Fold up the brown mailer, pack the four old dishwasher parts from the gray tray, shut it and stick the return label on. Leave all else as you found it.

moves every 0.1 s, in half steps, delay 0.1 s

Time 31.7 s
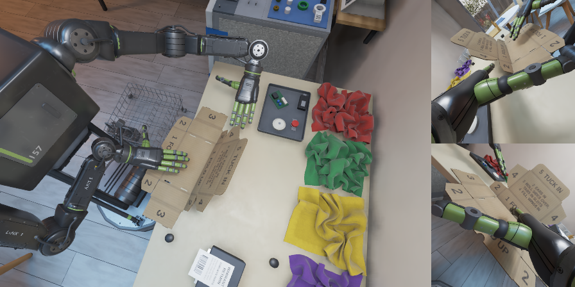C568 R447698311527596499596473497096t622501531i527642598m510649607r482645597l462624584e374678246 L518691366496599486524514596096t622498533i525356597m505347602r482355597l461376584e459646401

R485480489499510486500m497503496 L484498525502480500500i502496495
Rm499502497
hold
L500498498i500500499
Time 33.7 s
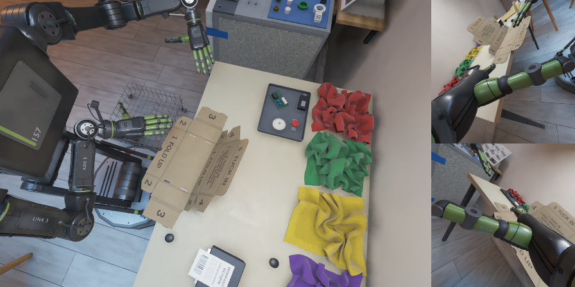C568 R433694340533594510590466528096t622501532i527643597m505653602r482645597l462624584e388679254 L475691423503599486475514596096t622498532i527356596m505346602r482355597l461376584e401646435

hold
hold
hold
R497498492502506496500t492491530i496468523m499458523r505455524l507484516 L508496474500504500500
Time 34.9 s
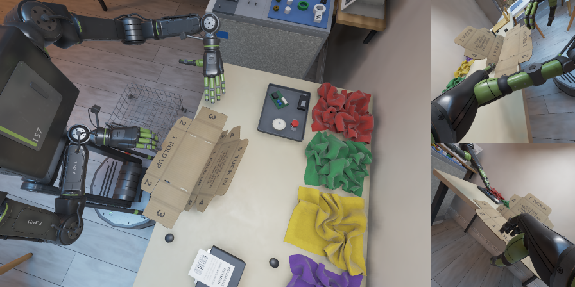C568 R432694330551586507586449500061t516503625i521575626m504582625r487580621l472588609e379681251 L490691388500599486498514599096t622498532i527355596m505346602r482355597l461376584e419651421

R496498474507522482500t500510500m500495500r500495500l500489500e488502503 L501514396500522498500
R494498474507522482500t500511500m500496500l500496500e490502503 L475524400500526498500
R494500472507522484500t500506500m500499500 L456534409500526500500
R498504470507522484500t500509499i500494499m500495499 L455554427500522500500
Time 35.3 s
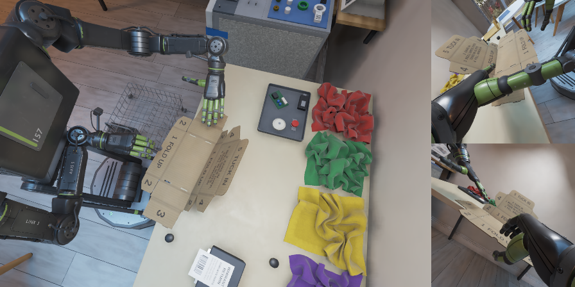C568 R432694324562578501577439483042t515516625i521573626m504573625r487573621l472575609e375681252 L489695366498599487515514598096t622498532i527355596m505346602r482355597l461376584e426655410

R502508470507522484500t500504500i500499500m500499500 L465568448498516500500
R508518476505518488500t500509498i500497499m500498499 L482556471498508500500
R511526483502510494500t500501500i500503500m500501500 L495534490
R513524487t500499500 L498522498
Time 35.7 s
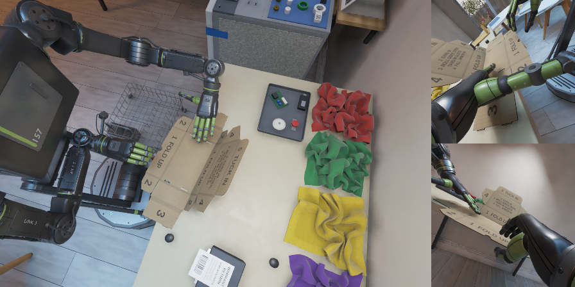C568 R434698318569572495568433469031t515524623i521570625m504571625r487573621l472575609e372681252 L483708357496599486525514596096t622498532i527355595m505346602r482355597l461376584e424661404

R511518491 L498520500
R504510494 L498512498m500497496
L498504498m499495493
Lm499495493r500500502
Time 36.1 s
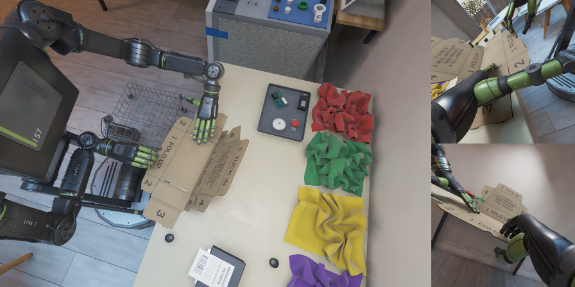C568 R435701317569572495568433469035t515522624i521572625m504572625r487573621l472575609e373681251 L483711357496599485525515596096t622498532i527355595m504343598r482355596l461376584e424661403

Lm499495493r500503504
Li501497496m500501502r500504505
R506500494 L498504498i501496494m500504506r500505506
R515500491 L500510498i501499498m501504505
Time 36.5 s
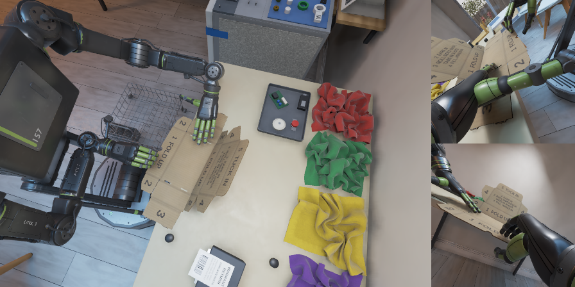C568 R436701317569572495568433470035t515522624i521572625m504572625r487573621l472575609e373681251 L483711357496599485525515596096t622498532i527353593m504341595r482355597l461376584e424661403

R525500488 Li500501502m501502503r500505506
R529500484 Lm501503504
R527502484e519496489 Li500499499m501506506r499502502
R519500489e516496493 Li499502502m500504505r498498497
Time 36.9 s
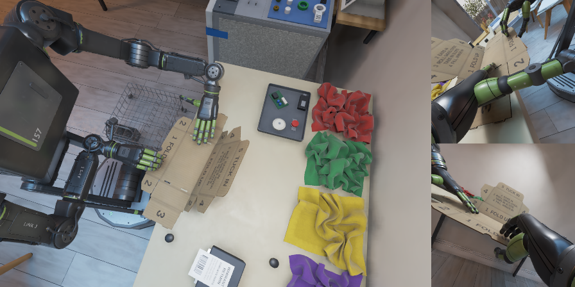C568 R441701314569572495568433470035t515522624i521572625m504572625r487573621l472575609e375681249 L483712356497599484525517595096t622498532i527354594m505343598r483354597l461376584e424661403

R510498495 Lm500506506r497496493
Li500499499m500510511
Li501495494m500513514r500501501
Lm499512513r502503505
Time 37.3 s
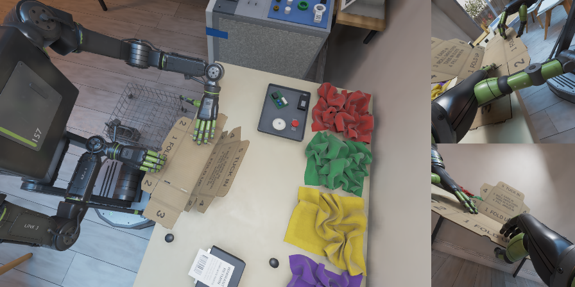C568 R443701314569572495568433470035t515522624i521572625m504572625r487573621l472575609e377680248 L483712356496599484525517595096t622498532i527354595m505344598r480351591l461376584e424661403

Rt500504500i500496500m500496500r500495500l500495500 Li500497495r502504506
R498496500 Li500501501m499513513
R498490500i500496500m500496500r500495500l500495500 Li500502502m499513513
R496486500t500503500i500496500m500496500r500495500l500495500 Lr501502502
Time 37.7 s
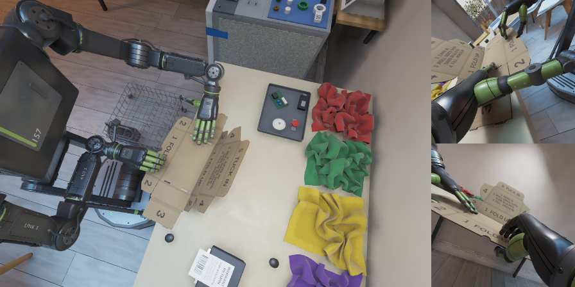C568 R443701314569572495568433470028t515525624i521569625m504568625r487568621l472571609e377680248 L483712356496599483525517595096t622498532i527354594m504345600r482354596l461376584e424661402

R496484500t500503500i500496500m500496500r500495500l500495500 Lm499512512r501502503
R498482500t500498500i500496500m500496500r500495500l500495500 Li500495494m499511512r501503503
R502480498i500496500m500496500r500495500l500495500 L498508504m499510511
R502480498i500496500m500496500r500495500l500495500 Li500495493r501500499
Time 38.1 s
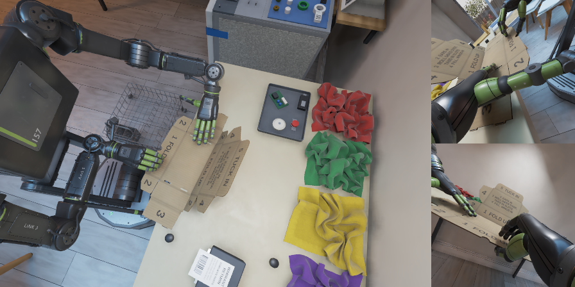C568 R442697314569572495568433470025t515524624i521564625m504563625r487562622l472564609e377680248 L483712356496598483525517595096t622498532i527354594m504345600r482355598l461376584e424661402

R502480496t500501500i500496500m500496500r500495500l500495500 Li500500499m500512513r501501500
R504482496i500496500m500496500r500495500l500495500 Li500502503m500514514r501501500
R506484496i500496500m500495500r500495500l500494500 Li500505506m500513513r500501501
R508486495i500495500m500495500r500495500l501494500 Lm500511512r500502504
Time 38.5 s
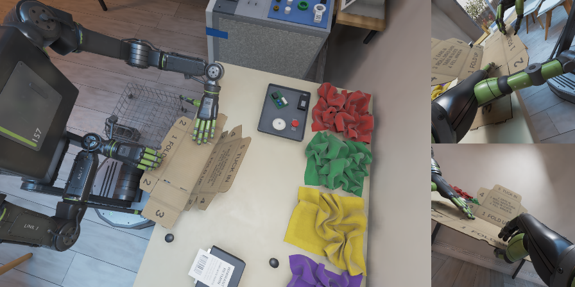C568 R443694313569572495568433470023t515520625i521559625m504558625r487556622l472558609e378680248 L483711356496598482525518595096t622498532i527353593m504345600r483356597l461376584e424661403

R510490495502502502500i500495500m500495500r500496500 Lm501512512r499501503
R510492495507502516500i500495500m500495500
R512490495516500531500t502507500i500497500m499500500r500497500l500498500e510500499 Li500502502m502511512r499500500
R519488491523500548500t502518497i500496498m500499499e514498503 Li499502503m503513513r499499499
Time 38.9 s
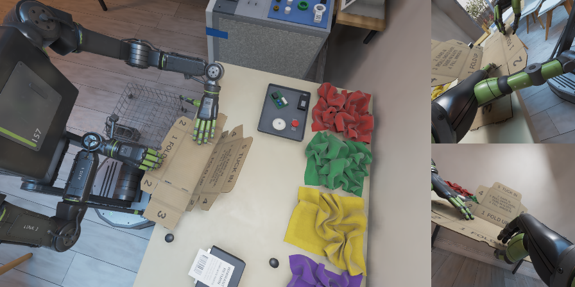C568 R445692313560580499575443466019t513518625i521552626m504552625r487551622l473552609e379680248 L483711356496598482524518595096t622498532i527356596m503345600r482355598l461376584e424661403

R523488489528502560500t504532492i499490495m500496497e517500511 L498506504i499503504r499496494
R525488490532502568500t507544483i499484491m501492495r501494497e525500524 L496488504m505513513r499496493
R527490488531500570500t507540482i499486492m501492495e534498530 L498464506510500499500i501503503m506513513r500497496
R525494488530500566500t506534484i499486493m501486494r502489495l500498500e538496531 L503438518508492499500i501500499m506510509r500498497
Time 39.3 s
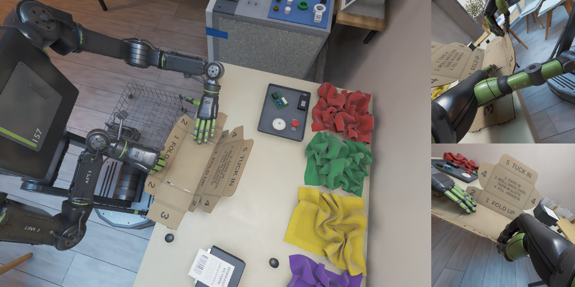C568 R449691311524596515590484459001t513532622i520545622m504552624r487553623l472551609e382680250 L483709356496599484524516596096t622498532i526359599m506351607r481353595l461376584e424661403

R521502489526500558500e536494526 L510420533504482500500i501498497m501500499r501500499
R515508491523500548500m500487494e539492515 L517422551500472500500m497491491r501503503
R509512493517502539500e538490500 L522432562500466500500m496490490r501503504
R502510496510502525500t504534484i498486492e522492497 L518448557500468500500m497493494
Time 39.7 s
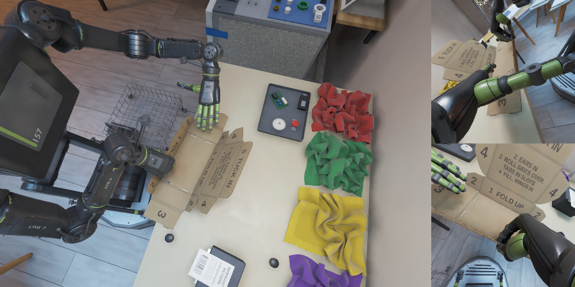C568 R453689309489594532589524461000t515532623i521545622m507549624r487550622l472549609e391678255 L486694365499599486509514599096t622498532i527357597m507351607r482354595l461376584e422658410

Re506496498 L513460543500476500500i500499500m498497497
R492510499 L507478522500488500500
R492510499500500504500 Lm499499498
Lm500495494
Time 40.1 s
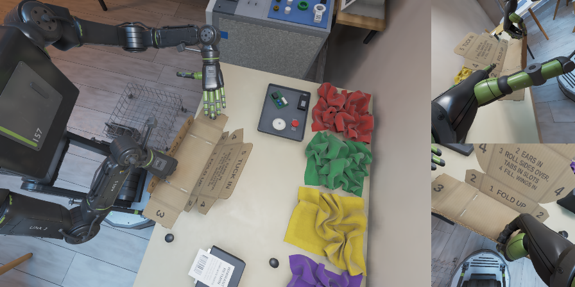C568 R453689309483592535587531461000t515532623i521545622m508549624r487549622l472549609e394677254 L489687373501599486494515599096t622498532i527356597m504349605r483355598l461376584e420655416

L498496498i500500499
R496510500 L498496498500498500500t496507516i497515514m500515512r503524518l504507508
R512510499500494504500e517492487 L504494494496484506500t481513548i494555528m500561525r505550524l511528522
R530510498500490504500e538482474 L511492491487468511500t456513569i495553524l510526520
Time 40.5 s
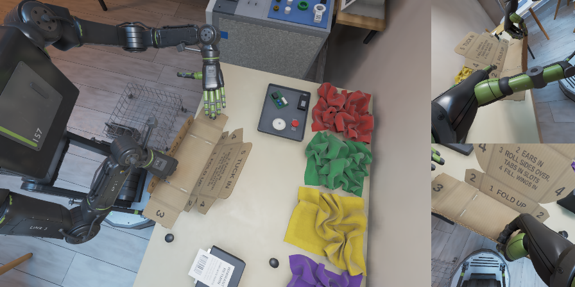C568 R453689309483592535587531461000t514532623i521544622m507548623r487549622l472549609e394677254 L489687373501599485492515599096t620503543i525366607m504357612r485370611l464381591e420655416

R540510497500488502500r501496498e546476469 L519490483481450517500t428503566i497537510
R544510495500486502500e546474469 L525488480477438521500t413489543i499518502m500511500r500514501l501506503
R545508493500486502500r501498500e546470471 L527484480475434520500i500514501m500512500r500512500l501504502
R545508493500488502500e544468471 L529486480475434520500t470489504i500506500m500512500r500512500l501504502
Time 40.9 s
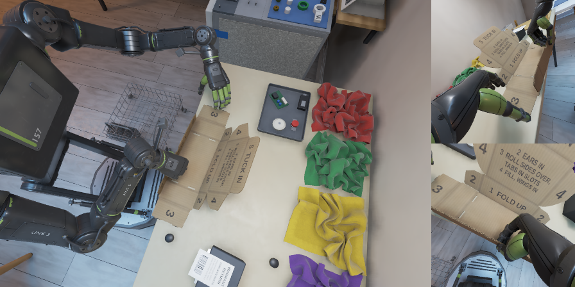C568 R462690309478592533590532470000t514532623i521544622m507545622r488545620l472549609e404672249 L494685369497595470453525584079t532507623i521418626m504407625r487410622l471405607e416659415

R544508495500488500500e544466473 L538496476474434522500t492490500i500505500m500512500r500512500l501514502
R542506495500488500500e540468477 L550512475474434524500t498491500m500511500r500505500l501516501
R528506494e523480487 L566532476480444523500t499489500m500505500r500505500
Ri498485491m498494496e508492495 L578548479485458521500t500489500m500504500r500503500l500504500
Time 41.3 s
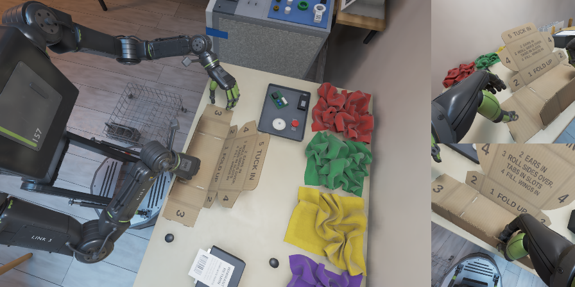C568 R471690309475592531592533479000t514533623i521545622m507545622r488545621l472549609e413665243 L504686364500588452415525547054t515494625i521425626m504423625r487422622l473421609e412665410

L569546483489470515500t500489500
L551536487495480510500t500497499i500503499m500503499
L525518492500490506500t501488498i500508498m500505499
L506504494500496502500t500496500i500502500m500501500
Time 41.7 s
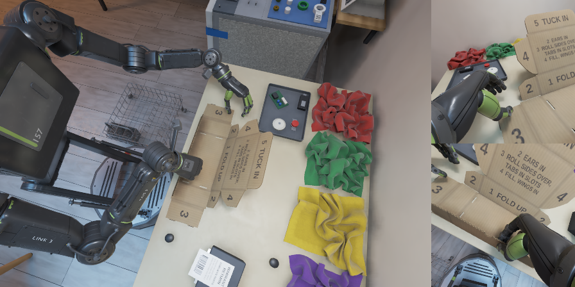C568 R472690308475591531592533479000t514533623i521545622m507545622r488545621l472549609e415664243 L517695361501584446405518527041t515483624i521427625m504426625r487425622l472423609e420665400

Lt501489499i500503500m500501500
Lt500503501i500495501m500497501
L498496500
R498504498i498484491r499500500
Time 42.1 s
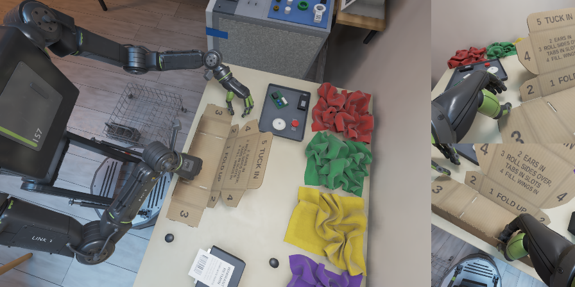C568 R472690308475592531592533479000t514533623i521545622m507545622r488545621l472549609e415664243 L517696361501584446405518526034t516477624i521428625m504427625r487425622l472423609e420665399

R498498498 L498498498
R500494494498496500500 L498500498
R501496486500488500500 L498500496
R501498482500484500500t504534484i498484490r501498499 L498500496t500501500
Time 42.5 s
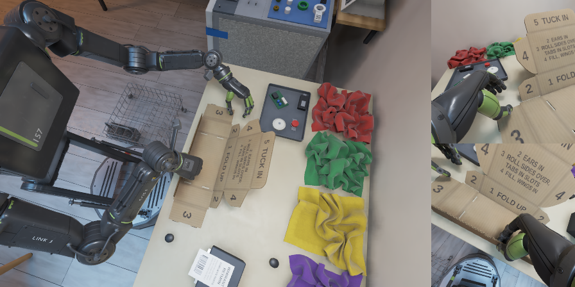C568 R472689308474592530593533481000t514533623i520545622m507546622r487546621l472549609e415664242 L517696361501584446405518526039t515480625i521426626m504426626r487425622l472423609e420665399

R501500488500490500500
R498502496500496500500 L498498498
R496506500 L498498498
R496508500
